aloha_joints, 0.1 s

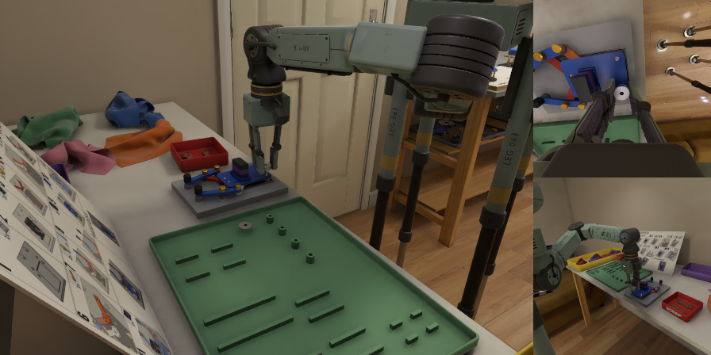R joints -24 110 82 126 69 84 -166, 499 -255 64, 0 0 -100, -89 46 0, 22. Torso joints 589. Camera 1118 265 436, -68 -57 -45, -64 76 1
[-0.411, 1.919, 1.439, 2.207, 1.212, 1.467, -2.889, 0.19, 0.589]

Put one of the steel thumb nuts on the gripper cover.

[-0.410, 1.918, 1.442, 2.211, 1.216, 1.463, -2.893, 0.11, 0.589]
